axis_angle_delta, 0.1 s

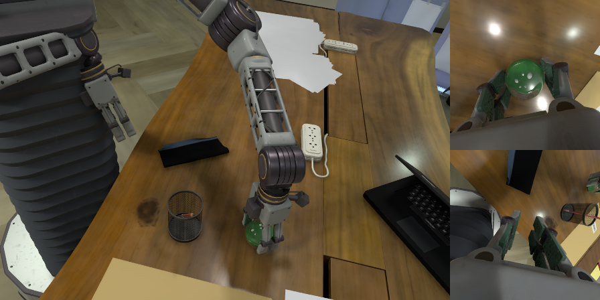R 244 157 130, 37 23 -90, 92 -17 34, 28. L 622 340 30, -1 0 -100, 98 -18 -1, 68. Camera 922 -29 717, -58 44 -69, 54 84 9

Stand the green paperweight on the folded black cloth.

left position: -0.1 0.0 0.5; rotation: 0.26 0.96 0.09 0.1; gripper: 6.0
